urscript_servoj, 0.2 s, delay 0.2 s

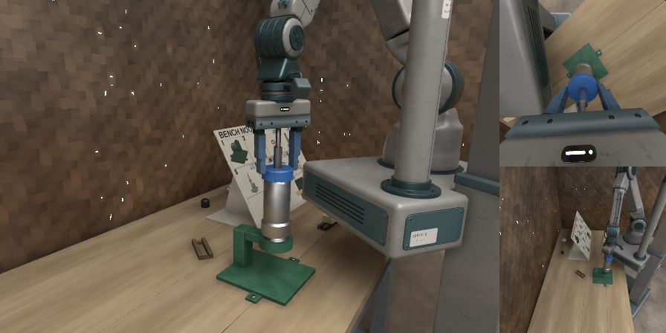R joints -33 21 61 139 -33 36 -67, 79 318 240, 1 -1 -100, -10 99 -1, 58. Torso joints 553. Base. Camera -493 561 390, 92 -30 -24, -31 -95 0
servoj([-0.5701, 0.3675, 1.0582, 2.4175, -0.5725, 0.6297, -1.1618])
rq_move(120)
set_torso([0.553])
set_base([0.000, 0.000, 0.0000])

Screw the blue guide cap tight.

servoj([-0.7685, 0.2772, 0.8210, 2.4230, -0.3904, 0.5689, -0.4083])
rq_move(143)
